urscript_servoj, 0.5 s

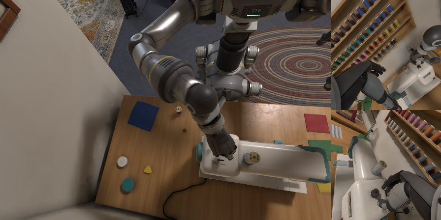R joints 115 39 -80 89 86 -66 11, 713 -98 310, 0 0 -100, 77 64 0, 23, tips 12 22 104, 20 57 105, 5 58 105, -8 36 48, -18 35 44. L joints 134 23 -59 93 77 -115 64, 585 48 547, 0 0 -100, -100 0 0, 81, tips 13 10 103, 18 -89 104, 3 -89 105, -11 -90 102, -24 -88 86. Torso joints 183. Camera 812 -173 828, -35 -21 -91, -15 98 -16
servoj([2.0067, 0.6835, -1.3952, 1.5554, 1.4989, -1.1514, 0.1971]) # right
rq_move(181) # right
set_thumb([0.012, 0.022, 0.104]) # right
set_index([0.020, 0.057, 0.105]) # right
set_middle([0.005, 0.058, 0.105]) # right
set_ring([-0.008, 0.036, 0.048]) # right
set_little([-0.018, 0.035, 0.044]) # right
servoj([2.3409, 0.3988, -1.0317, 1.6284, 1.3453, -2.0104, 1.1194]) # left
rq_move(0) # left
set_thumb([0.013, 0.010, 0.103]) # left
set_index([0.018, -0.089, 0.104]) # left
set_middle([0.003, -0.089, 0.105]) # left
set_ring([-0.011, -0.090, 0.102]) # left
set_little([-0.024, -0.088, 0.086]) # left
set_torso([0.183])

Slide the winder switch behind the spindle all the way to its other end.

servoj([1.9784, 0.7214, -1.3892, 1.4245, 1.5646, -1.1331, 0.0091]) # right
rq_move(155) # right
set_thumb([0.013, 0.018, 0.104]) # right
set_index([0.020, 0.061, 0.105]) # right
set_middle([0.006, 0.061, 0.105]) # right
set_ring([-0.008, 0.034, 0.053]) # right
set_little([-0.018, 0.034, 0.049]) # right
servoj([2.3374, 0.3995, -1.0331, 1.6279, 1.3442, -2.0080, 1.1182]) # left
